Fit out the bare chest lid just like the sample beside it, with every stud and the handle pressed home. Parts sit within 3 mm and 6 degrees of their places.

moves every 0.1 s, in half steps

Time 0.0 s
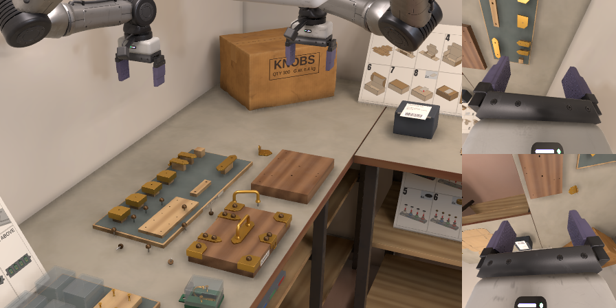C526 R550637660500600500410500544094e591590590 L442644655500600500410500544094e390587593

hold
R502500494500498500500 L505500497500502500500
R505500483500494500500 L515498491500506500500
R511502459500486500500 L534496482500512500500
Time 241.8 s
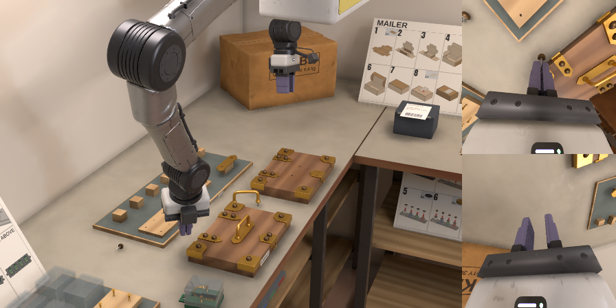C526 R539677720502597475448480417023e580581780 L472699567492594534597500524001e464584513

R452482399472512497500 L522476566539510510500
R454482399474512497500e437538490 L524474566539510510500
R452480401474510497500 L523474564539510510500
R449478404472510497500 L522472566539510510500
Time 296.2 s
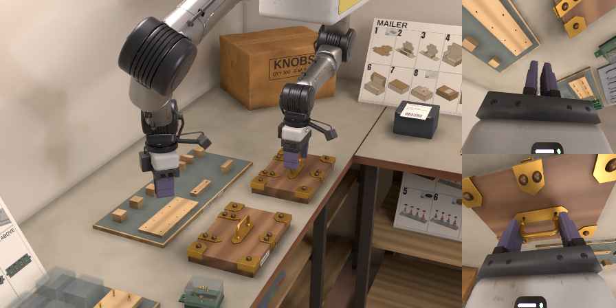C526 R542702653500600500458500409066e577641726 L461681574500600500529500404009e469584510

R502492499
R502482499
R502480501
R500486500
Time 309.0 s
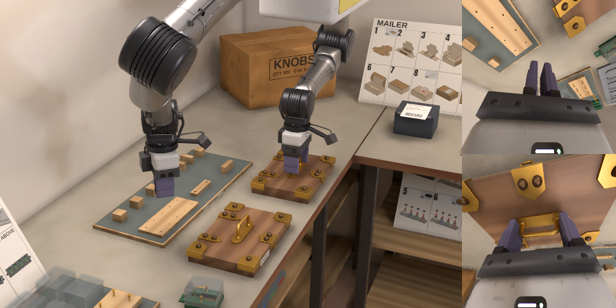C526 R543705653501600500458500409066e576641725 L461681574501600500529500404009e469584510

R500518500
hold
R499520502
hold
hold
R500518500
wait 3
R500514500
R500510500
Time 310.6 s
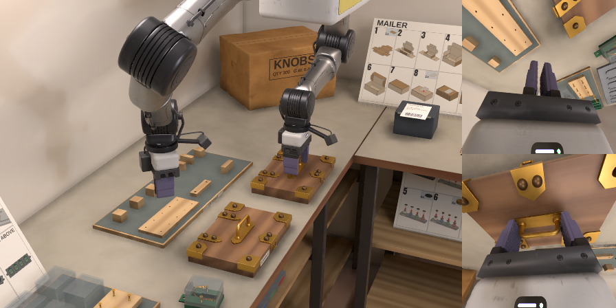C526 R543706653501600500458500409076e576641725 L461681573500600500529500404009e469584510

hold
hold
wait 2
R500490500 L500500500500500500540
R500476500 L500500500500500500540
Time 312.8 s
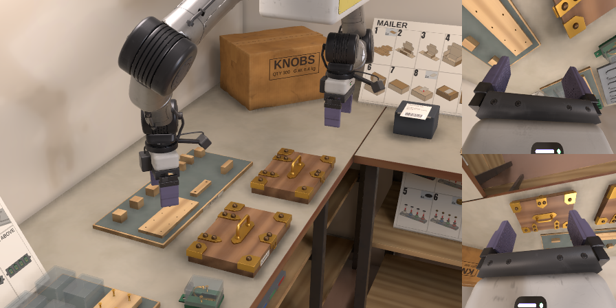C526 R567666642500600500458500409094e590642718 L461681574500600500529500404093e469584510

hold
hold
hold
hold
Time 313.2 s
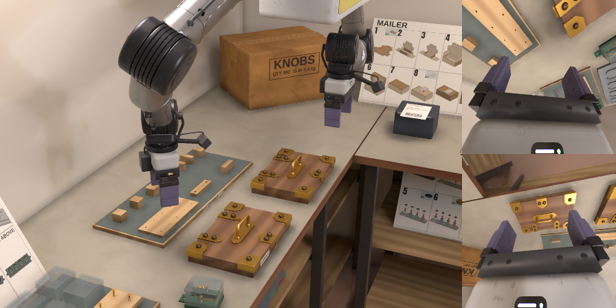C526 R567666642500600500458500409094e590642718 L461681574500600500529500404093e469584510

hold
hold
hold
hold
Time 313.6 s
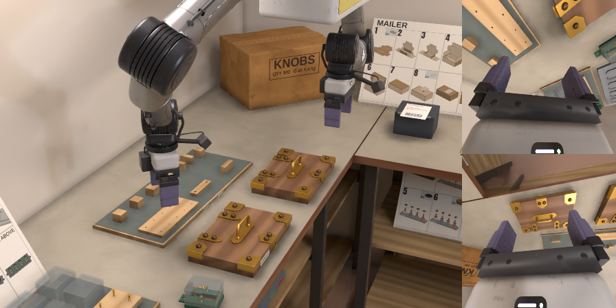C526 R567666642500600500458500409094e590642718 L461681574500600500529500404093e469584510

done
